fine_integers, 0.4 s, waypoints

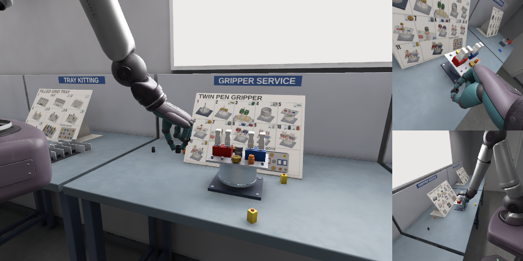R 453 -66 135, 12 13 -98, 71 -70 -1, 4, tips 15 33 124, 16 59 125, 7 46 63, -10 42 56, -22 42 51. Base. Camera 38 -441 311, 78 59 -23, 60 -80 1
45328,-6619,13502,-28203,-11810,-2446,392,1512,3339,12398,1593,5907,12530,669,4555,6258,-999,4250,5595,-2182,4219,5088,0,0,0

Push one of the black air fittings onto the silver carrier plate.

51745,-15549,14493,-28263,-11827,-2480,9,1586,4417,12056,1758,4839,12164,663,4476,6332,-1012,4271,5584,-2142,4221,5073,7,-3,-1
